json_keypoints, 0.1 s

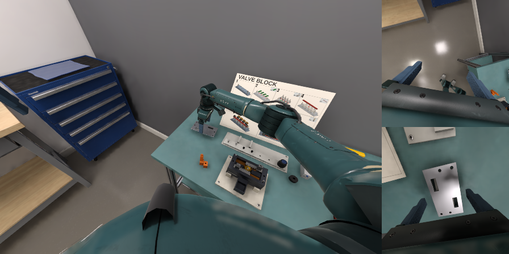R 602 -182 895, 0 0 -100, -80 60 0, 96. L 403 400 1209, 24 8 -97, 34 -94 0, 110. Base. Head -10 45. Camera 109 -14 1395, 70 -12 -71, -17 -98 0
{"right": {"points": [602.3, -181.8, 1015.4, 648.5, -216.7, 895.2, 555.9, -146.4, 895.5]}, "left": {"points": [374.0, 390.3, 1325.4, 425.2, 339.2, 1209.7, 381.0, 461.5, 1209.2]}, "base": [0.0, 0.0, 0.000], "head": [-0.176, 0.785]}

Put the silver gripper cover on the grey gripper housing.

{"right": {"points": [601.5, -180.5, 999.8, 647.4, -216.5, 879.9, 555.3, -145.6, 879.7]}, "left": {"points": [374.2, 389.9, 1325.5, 425.4, 338.9, 1209.7, 381.2, 461.2, 1209.3]}}
